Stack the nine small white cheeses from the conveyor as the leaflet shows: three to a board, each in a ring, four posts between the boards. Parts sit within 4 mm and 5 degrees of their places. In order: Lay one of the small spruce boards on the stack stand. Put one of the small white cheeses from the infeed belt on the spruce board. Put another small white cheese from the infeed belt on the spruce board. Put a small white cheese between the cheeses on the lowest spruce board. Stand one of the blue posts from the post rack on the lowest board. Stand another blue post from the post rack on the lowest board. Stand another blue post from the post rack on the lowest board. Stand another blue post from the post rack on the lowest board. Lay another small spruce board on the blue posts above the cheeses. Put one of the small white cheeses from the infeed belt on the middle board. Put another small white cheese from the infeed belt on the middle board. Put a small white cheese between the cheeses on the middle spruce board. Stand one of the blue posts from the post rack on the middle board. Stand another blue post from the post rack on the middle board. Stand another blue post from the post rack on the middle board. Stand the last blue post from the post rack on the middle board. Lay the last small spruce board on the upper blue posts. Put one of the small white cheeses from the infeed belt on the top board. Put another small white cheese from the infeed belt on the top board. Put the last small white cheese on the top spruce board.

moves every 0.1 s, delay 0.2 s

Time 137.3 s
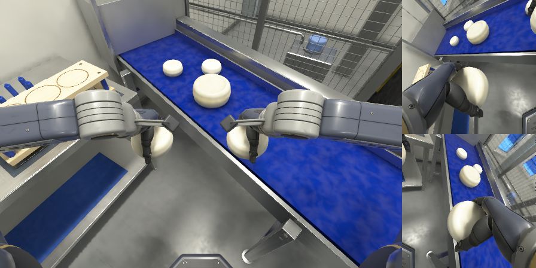C552 R532609330500600497491503600096t515486622i521612621m505608625r488602622l472601604e612552288 L467609330500600496491496400096t516513622i521387620m505391624r488395622l472397603e387552288 E500552

B516543543
Rt498518502i499472507 B513537537
B511530530
Li498527507 B508522522
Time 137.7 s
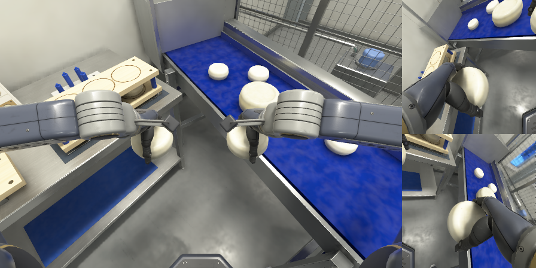C552 R532609330501600497491503600096t515486622i521612621m505608625r488602622l472601604e615552286 L467609330500600496491496400096t516513622i521387620m505391624r488395622l472397603e391552288 E500552

B505514514
B503506506
B504500504
B508496508
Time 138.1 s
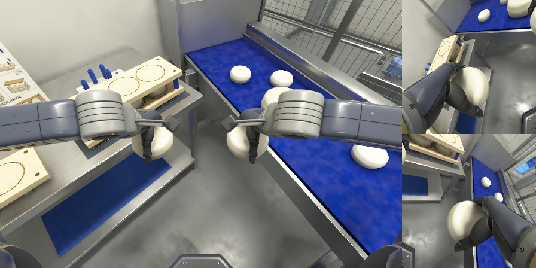C552 R532609330501600497491503600096t517486622i521612621m505608625r488602623l472601604e613552288 L468609330500600496491496400096t516513622i521387620m505391624r488395622l472397603e389552288 E500552

Rt495519502i499471507 B515494516
B522492524
B528490530
B534488536
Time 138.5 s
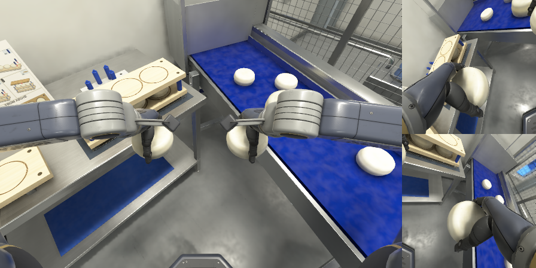C551 R532609331500600497491503600096t517486622i521612621m505608625r488602623l472601604e611552288 L467608331500600497491497400096t516513622i521387620m505391624r488395622l472397603e387552290 E500552

B539486542
Li499528507r501508502 B544485548
B548484552
B551482555
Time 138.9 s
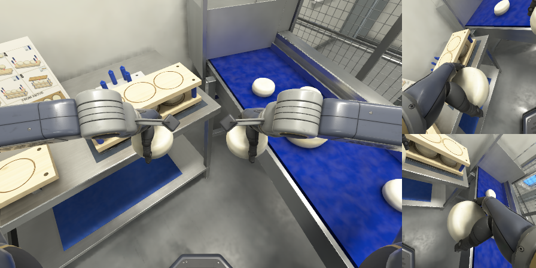C551 R532609331500600497491503600096t517486622i521612621m505608625r488602623l472601604e612552285 L467609331500600496491496400096t516513622i521387620m505391624r488395622l472397603e387552289 E500552

B554482558
B556482560
B557481561
Rt494519502m500485501 B557481562
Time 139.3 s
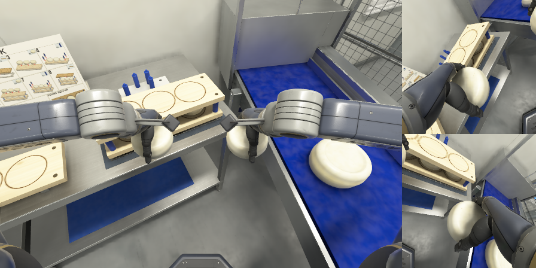C551 R532609331500600497491503600096t517486622i521612621m505608625r488602623l472601604e611552283 L467609330500600496491496400096t516513622i521387620m505391624r488395622l472397603e387552288 E500552

B556481561
B555482559
B553483557
B550483553
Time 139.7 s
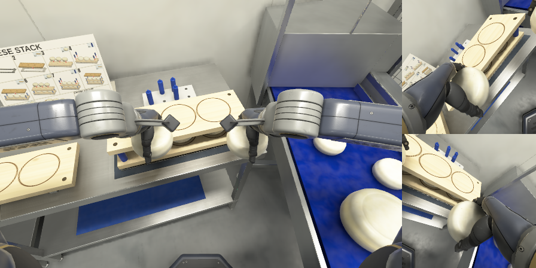C552 R532609330500600497491503600096t516486622i521612621m505608625r488602623l472601604e611552283 L467609330500600496491496400096t516513622i521387620m505391624r488395622l472397603e387552288 E500552

B545484549
B541486545
B536488539
Ri500470507 B530489533
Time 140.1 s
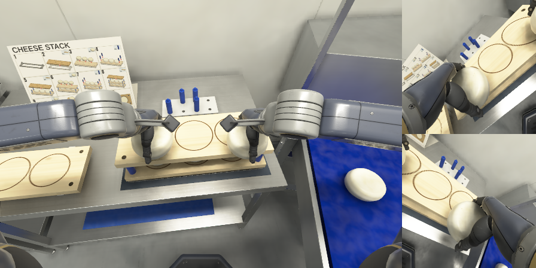C552 R532609330500600497491503600096t516486622i521612621m505608625r488602623l472601604e611552284 L467609330500600496491496400096t516513622i521387620m505391624r488395622l472397603e387552287 E500552

Lt495483502i499529507m501512501r501509502 B524491526
B518493520
B511496512
B505498505
